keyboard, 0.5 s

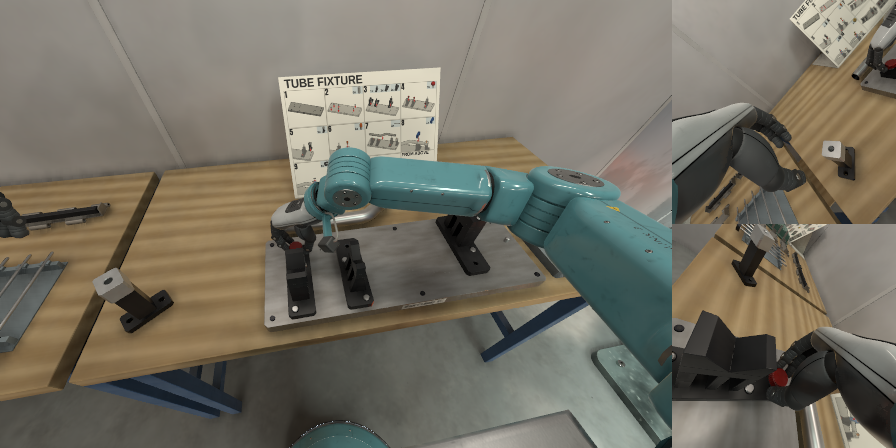R -82 426 318, 1 100 1, -93 1 36, 26, tips 15 27 124, 22 69 126, 4 67 125. L -409 240 175, 0 100 0, 0 0 -100, 47, tips 15 -16 125, 24 -77 126, 6 -78 125. Base. Camera 1338, 0 75 67, 100 0 0

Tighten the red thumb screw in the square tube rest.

R> r1 q50 l1 z5 thumb 0 1 0 index -1 -2 0 middle 0 0 1
